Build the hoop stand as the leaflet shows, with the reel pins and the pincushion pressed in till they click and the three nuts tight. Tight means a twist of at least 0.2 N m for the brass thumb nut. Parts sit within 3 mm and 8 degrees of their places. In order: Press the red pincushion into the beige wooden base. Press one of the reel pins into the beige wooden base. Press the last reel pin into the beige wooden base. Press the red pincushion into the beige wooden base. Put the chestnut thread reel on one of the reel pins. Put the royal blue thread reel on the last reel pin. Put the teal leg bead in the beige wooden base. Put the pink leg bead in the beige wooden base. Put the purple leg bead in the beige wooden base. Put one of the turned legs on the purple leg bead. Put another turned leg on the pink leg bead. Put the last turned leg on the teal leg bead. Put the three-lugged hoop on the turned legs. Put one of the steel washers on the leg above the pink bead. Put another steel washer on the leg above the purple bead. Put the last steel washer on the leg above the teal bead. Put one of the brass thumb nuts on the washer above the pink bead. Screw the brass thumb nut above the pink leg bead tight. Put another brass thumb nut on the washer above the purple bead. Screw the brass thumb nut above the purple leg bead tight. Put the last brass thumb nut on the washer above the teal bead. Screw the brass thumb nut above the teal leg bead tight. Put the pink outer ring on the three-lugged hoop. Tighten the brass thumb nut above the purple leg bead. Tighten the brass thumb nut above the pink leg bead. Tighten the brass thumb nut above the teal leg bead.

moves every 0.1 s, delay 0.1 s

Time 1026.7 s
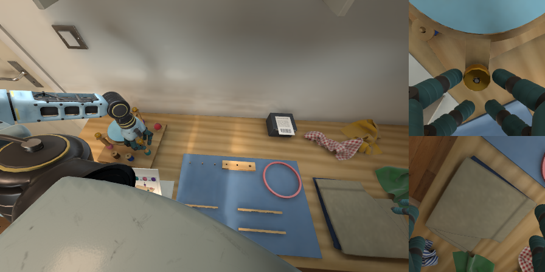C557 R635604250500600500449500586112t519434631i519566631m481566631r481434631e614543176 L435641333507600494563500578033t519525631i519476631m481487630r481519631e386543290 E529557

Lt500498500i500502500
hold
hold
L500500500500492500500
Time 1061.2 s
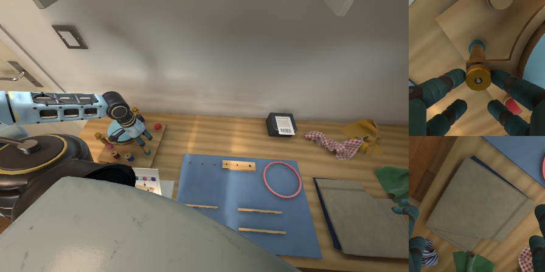C557 R635604250500600500449500586112t519434631i519566631m481566631r481434631e614543176 L433640339506600507428499569022t519520631i519482632m481482631r481519631e385544289 E529557

Lt500494500i500507499m500506500r500495500
Lt500494500i500507499m500506500r500495500
L499502499t500499499i500507499m500506499r500495500
Li500501499m500506500r500495500
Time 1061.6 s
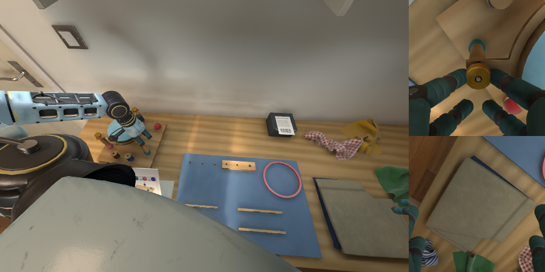C557 R635604250500600500449500586112t519434631i519566631m481566631r481434631e614543176 L433640339506600507428499569016t519517632i519485632m481490631r481513631e385544289 E529557

Lr500495500
Lt500499500r500495500
Lt499500500r500495500
Lt500496499i500508498m500506497r500495498
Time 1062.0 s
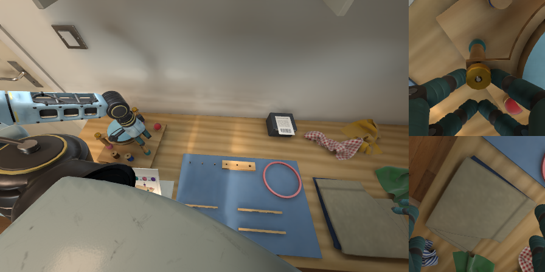C557 R635604250500600500449500586112t519434631i519566631m481566631r481434631e614543176 L433640339506600507428499569018t519519631i519485631m481494632r481508631e385544289 E529557

L499502499500500500500t500492497i500514495m500512494r500490495
Lt500489496i500517493m500515491r500487492
Lm500514493r500487493
hold
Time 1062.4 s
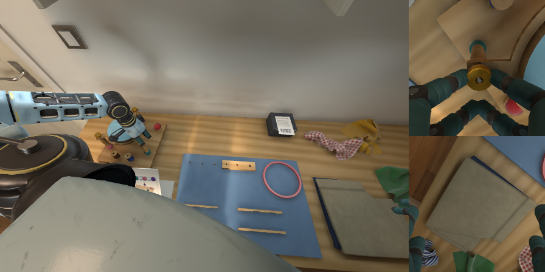C557 R635604250500600500449500586112t519434631i519566631m481566631r481434631e614543176 L433640339506600507428499569014t519517630i519487631m481497630r481506631e385544289 E529557

hold
Lt500492498
hold
L499500499500502500500
